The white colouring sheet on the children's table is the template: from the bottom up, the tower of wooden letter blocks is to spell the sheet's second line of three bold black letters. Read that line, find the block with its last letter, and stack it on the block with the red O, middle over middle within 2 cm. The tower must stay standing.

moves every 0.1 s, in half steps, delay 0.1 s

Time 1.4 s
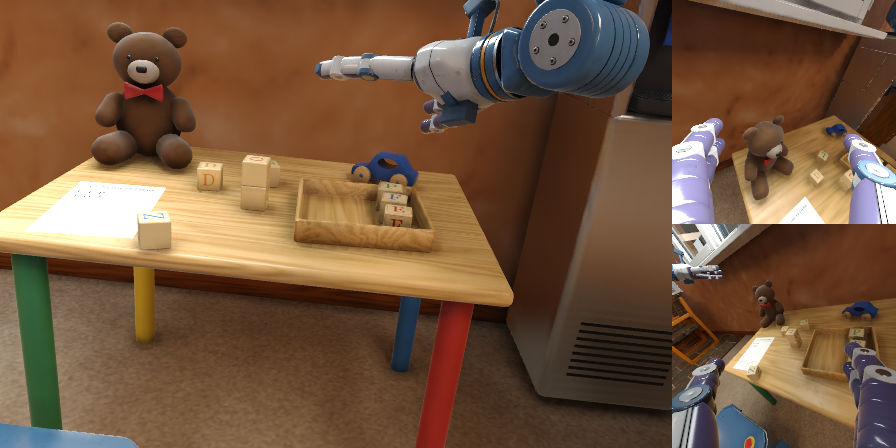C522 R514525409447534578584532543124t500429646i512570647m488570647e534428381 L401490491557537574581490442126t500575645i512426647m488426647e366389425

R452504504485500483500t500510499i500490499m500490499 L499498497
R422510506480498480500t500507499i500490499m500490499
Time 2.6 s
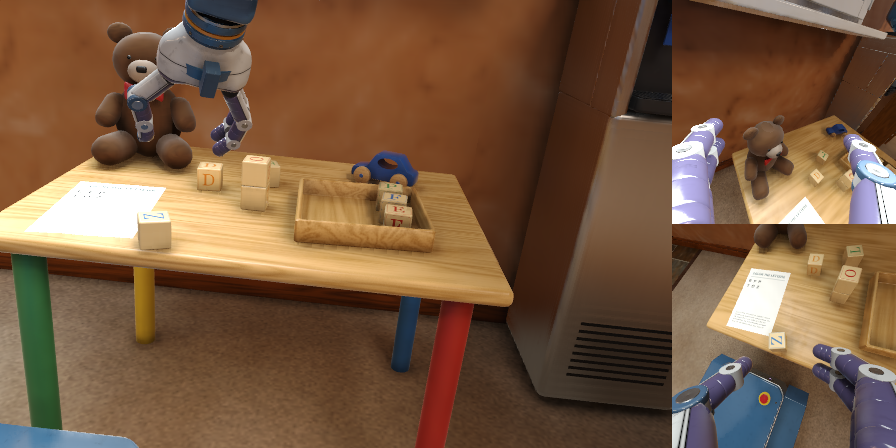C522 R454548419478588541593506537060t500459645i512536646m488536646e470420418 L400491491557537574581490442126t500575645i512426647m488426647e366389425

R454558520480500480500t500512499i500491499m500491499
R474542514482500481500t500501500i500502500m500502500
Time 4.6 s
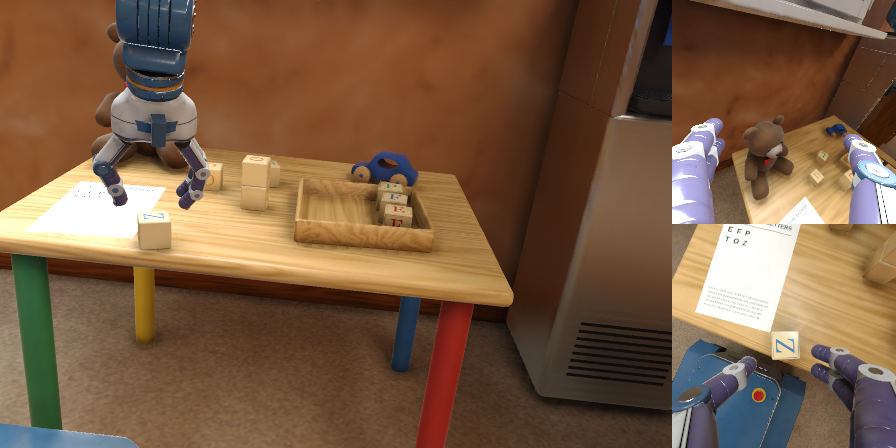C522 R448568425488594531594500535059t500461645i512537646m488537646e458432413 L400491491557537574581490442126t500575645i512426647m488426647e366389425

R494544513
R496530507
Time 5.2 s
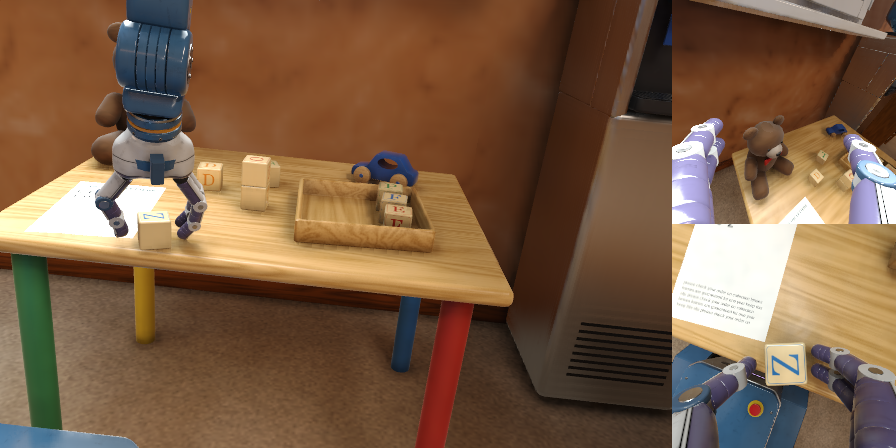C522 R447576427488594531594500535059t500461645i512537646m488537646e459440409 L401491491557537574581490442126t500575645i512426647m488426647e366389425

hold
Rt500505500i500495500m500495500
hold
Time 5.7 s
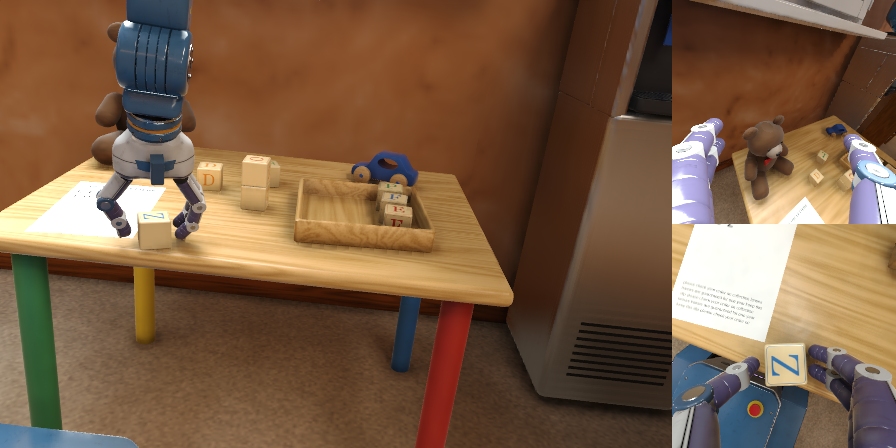C522 R447576427488594531594500535051t500466645i512533646m488533646e459440409 L401491491557537574581490442126t500575645i512426647m488426647e366389425

Rt500505500
Rt500505500i500496500m500496500
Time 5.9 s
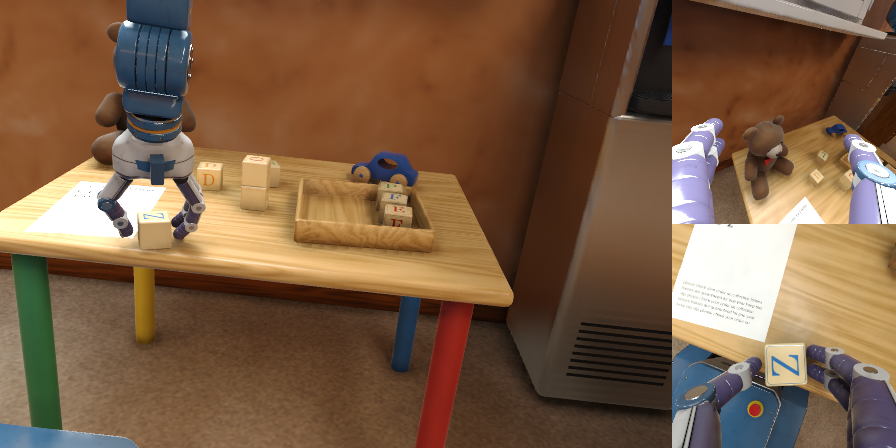C522 R447576427488594531594500535045t500469645i512531646m488531646e459440409 L401491491557537574581490442126t500575645i512426647m488426647e366389425

Rt500505500i500496500m500496500
Rt500505500i500496500m500496500
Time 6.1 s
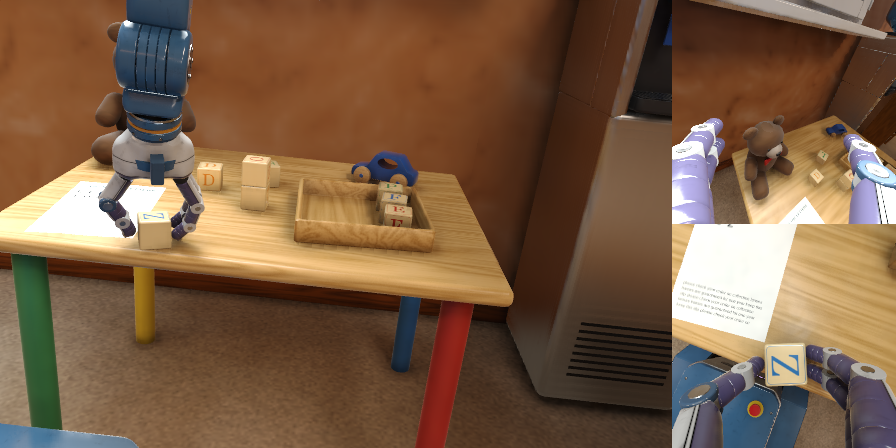C522 R447576427488594531594500535040t500472645i512529646m488529646e459440409 L401491491557537574581490442126t500575645i512426647m488426647e366389425

Rt500504500i500496500m500496500
Rt500501500i500499500m500499500
Rt500506498i500496499m500496499
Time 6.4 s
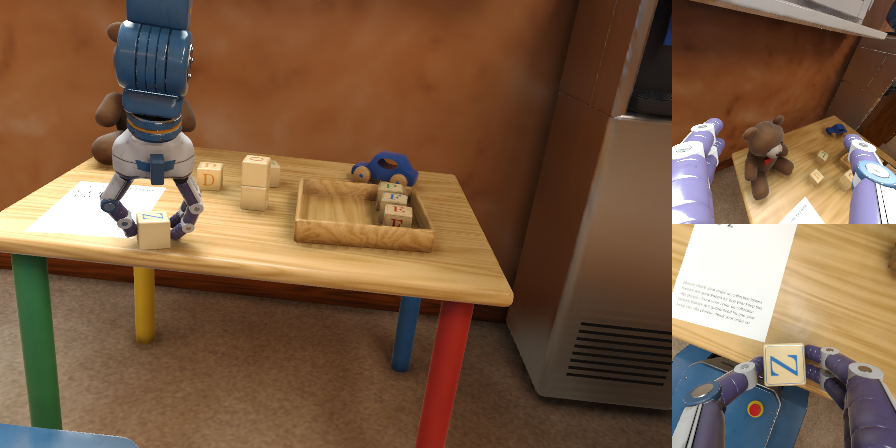C522 R447576427488594531594500535038t500473646i512528647m488528646e459440409 L401491491557537574581490442126t500575645i512426647m488426647e366389425

Rt500511496i500492498m500492498
R499492497t500513496i500490498m500490498
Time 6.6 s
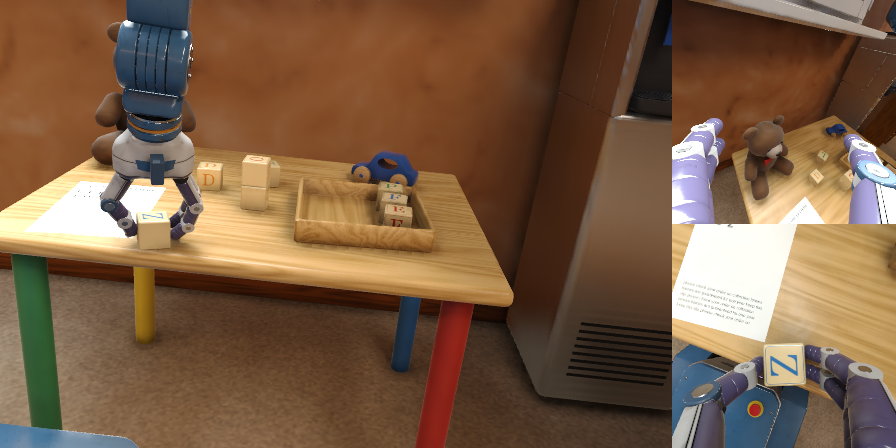C522 R447576427488594531594500535036t500474645i512527646m488527646e459440409 L401491491557537574581490442126t500575645i512426647m488426647e366389425

R501484496i500490498m500490498
R502468494
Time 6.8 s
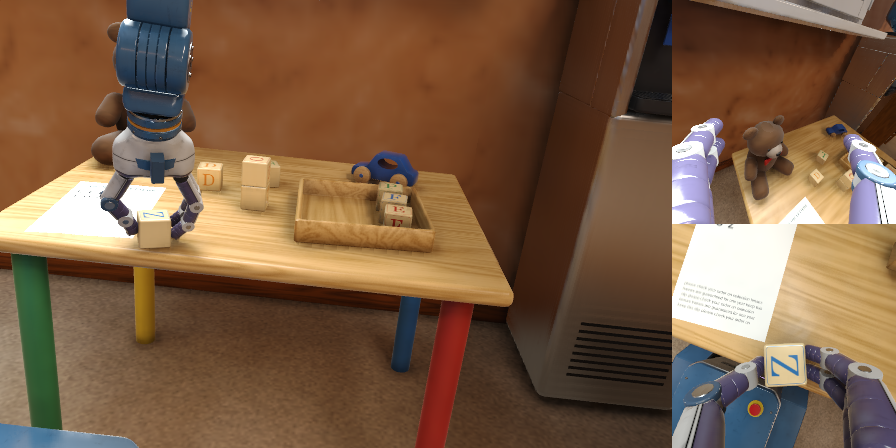C522 R447575427488594531594500535035t500475645i512527646m488527646e459439410 L401491491557537574581490442126t500575645i512426647m488426647e366389425

R502450494
R506432499
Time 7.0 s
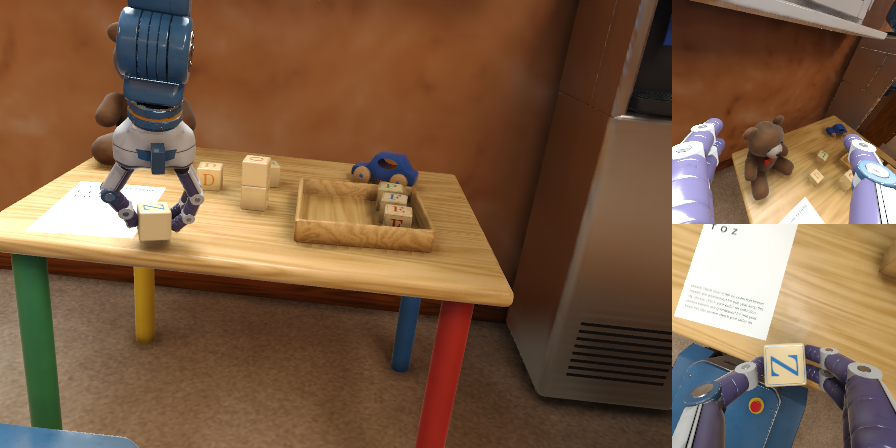C522 R447570427488594531594500535035t500474645i512527646m488527646e458434412 L401491491557537574581490442126t500575645i512426647m488426647e366389425

R513422506500502500500
R523424520500506500500
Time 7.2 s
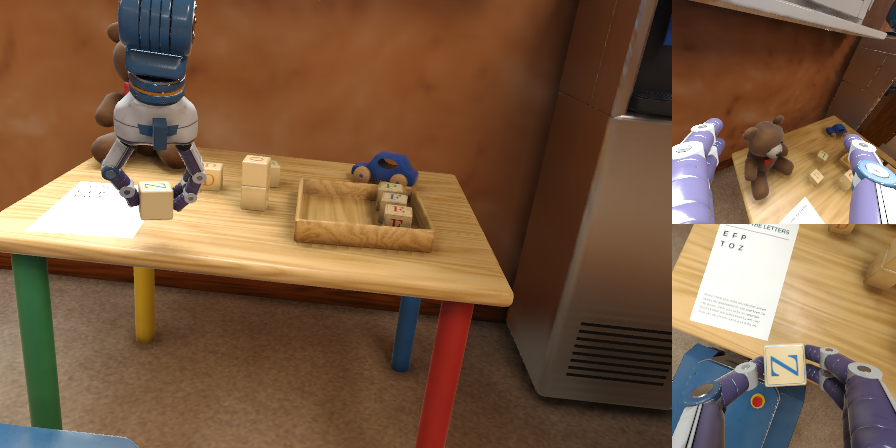C522 R449561427489594531594500535035t500474645i512527646m488527646e457425415 L401491491557536574581490442126t500575645i512426647m488426647e366389425

R532434538500512500500
R542448552500518500500
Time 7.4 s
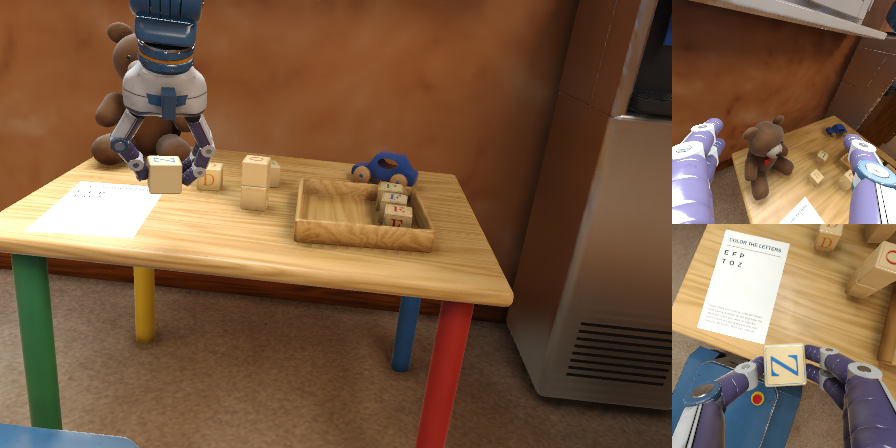C522 R452554432490594532595500531035t500474645i512527646m488527646e459418418 L400491491557536574581490442126t500575645i512426647m488426647e366389425

R546464561500518500500
R547476567500518500500
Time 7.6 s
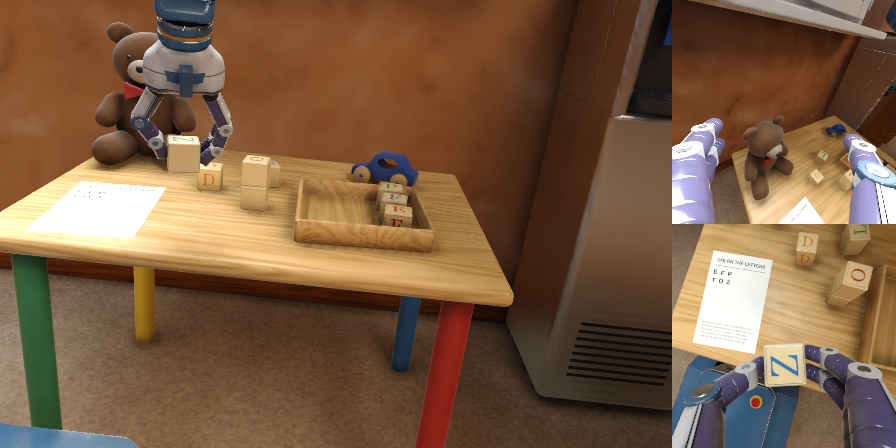C522 R459550440493594533597500523035t500474645i512527646m488527646e462414419 L401491491557536574581490442126t500575645i512426647m488426647e366389425

R548484572500520500500
R546490571500520500500
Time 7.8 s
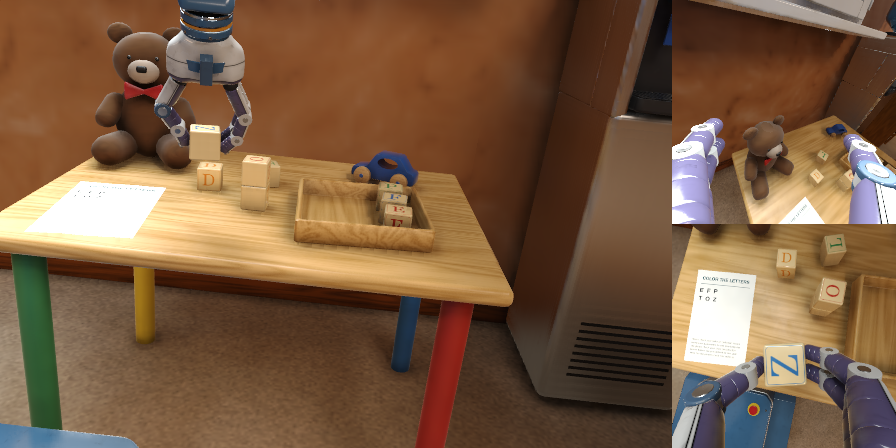C522 R463549446494594533599500517035t500474645i512527646m488527646e466412419 L401491491557537574581490442126t500575645i512426647m488426647e366389425

R548496572501518498500
R541500565501516498500
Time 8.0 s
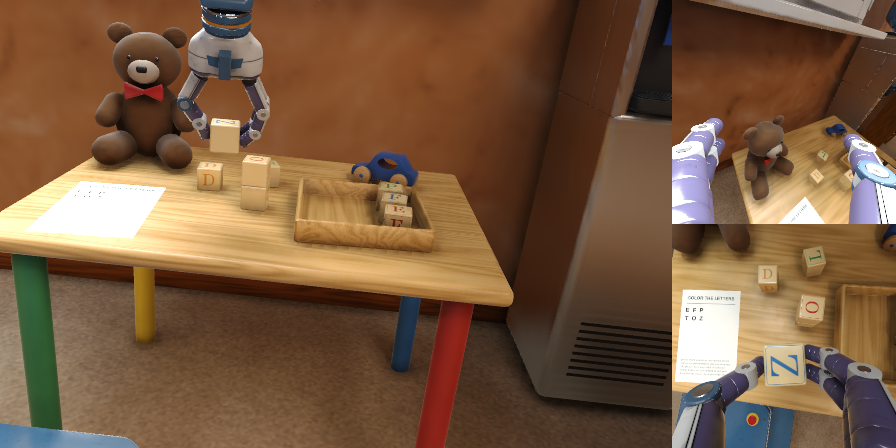C522 R469549456497594533600500509035t500474645i512527646m488527646e470412419 L401491491557537574581490442126t500575645i512426647m488426647e366389425

R533504560500518500500
R524506544500516500500
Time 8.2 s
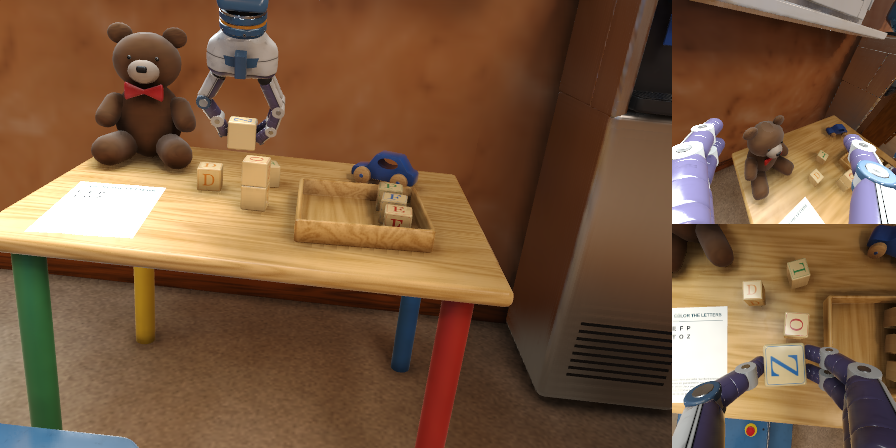C522 R472549461499594533600500504035t500474645i512527646m488527646e472414419 L401491491557537574581490442126t500575645i512426647m488426647e366389425

R515506529500514500500
R507502512500508500500
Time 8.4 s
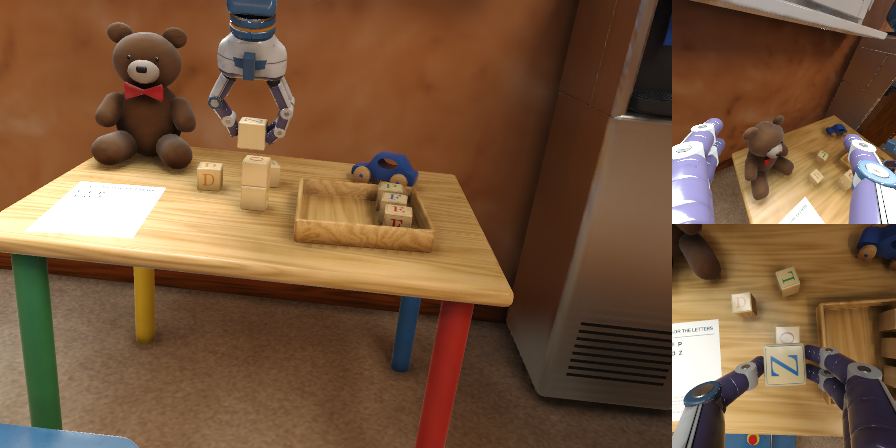C522 R474551466501595532600500498035t500474645i512527646m488527646e473416419 L401491491557537574581490442126t500575645i512426647m488426647e366389425

hold
R499496497503502499500
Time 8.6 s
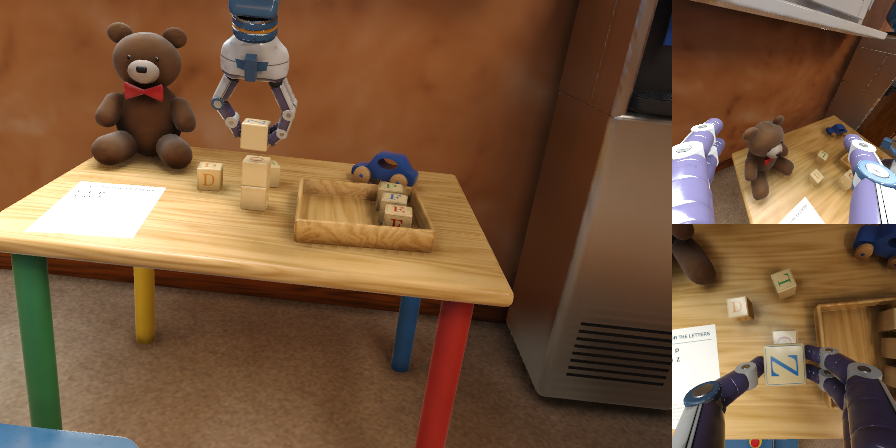C522 R474551466501595532600500497035t500474645i512527646m488527646e473417418 L401491491557537574581490442126t500575645i512426647m488426647e366389425

hold
hold
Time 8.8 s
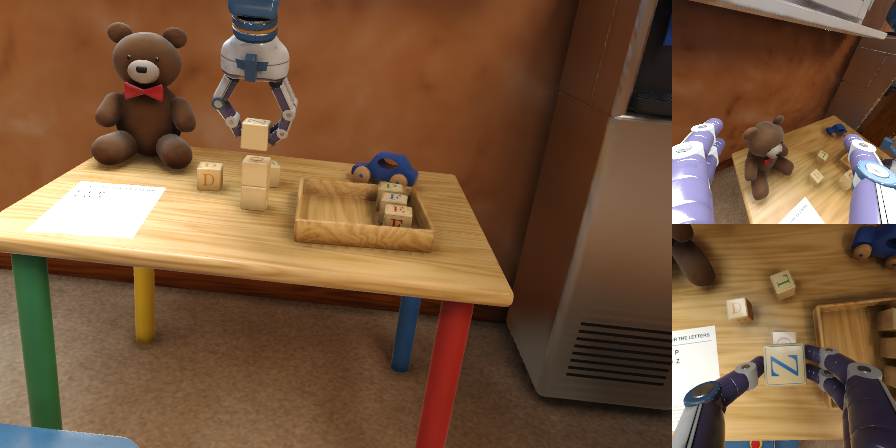C522 R474550466501594533600500497035t500474645i512527646m488527646e473417419 L401491491557537574581490442126t500575645i512426647m488426647e366389425

hold
R491500496499500504500
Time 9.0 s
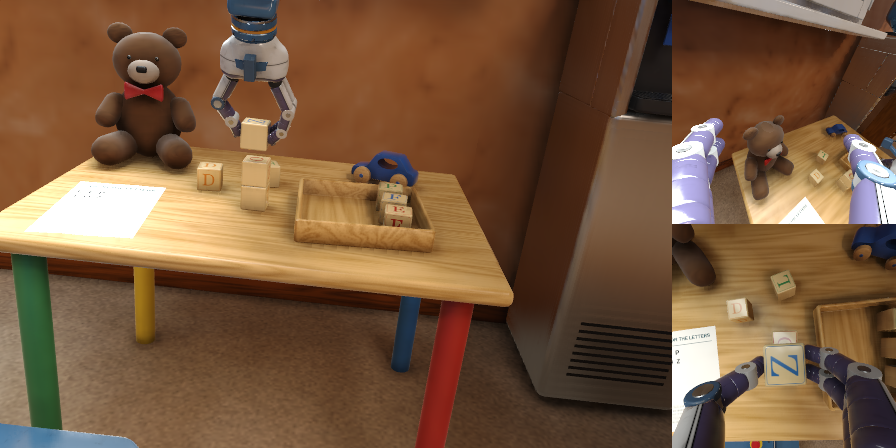C522 R474550466501594533600500497035t500474645i512527646m488527646e473417419 L401491491557537574581490442126t500575645i512426647m488426647e366389425

R491504496497502505500
R502510511496502499500
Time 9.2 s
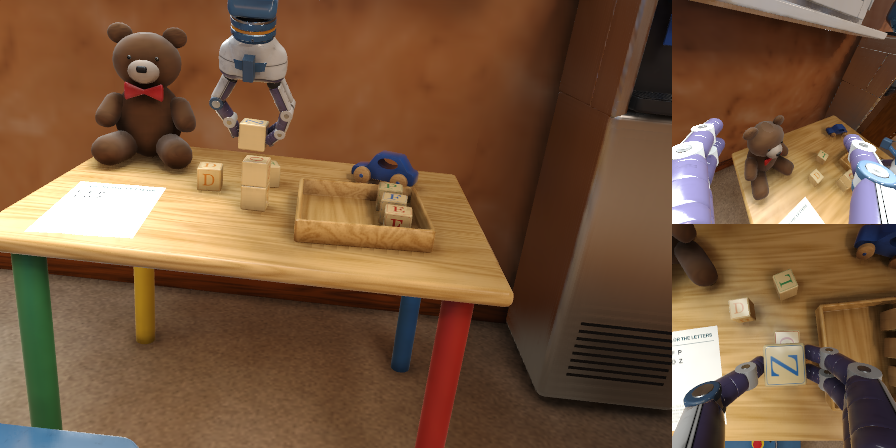C522 R474552467500595532600502496035t500474645i512527646m488527646e473418418 L400491491557537574581490442126t500575645i512426647m488426647e366389425

R502512518495500497500
R490508508497502498500
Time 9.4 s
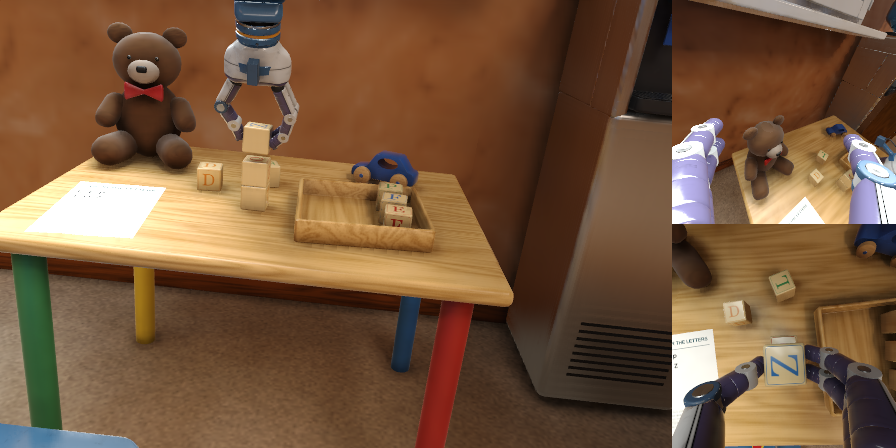C522 R475553470501595530600501496035t500474645i512527646m488527646e474421417 L401491491557537574581490442126t500575645i512426647m488426647e366389425

R482506495500504500500
R488506490
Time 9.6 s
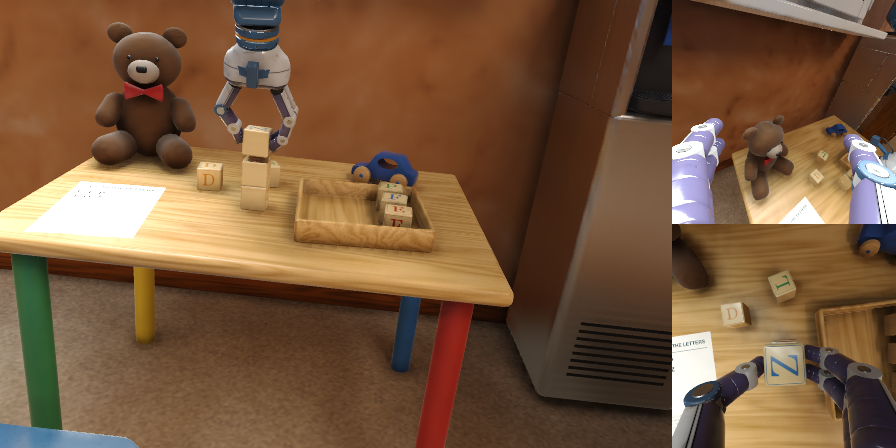C522 R474555470500595530600501494035t500474645i512527646m488527646e472423417 L400491491557537574581490442126t500575645i512426647m488426647e366389425

R493506488502500497500
R496502492502498497500
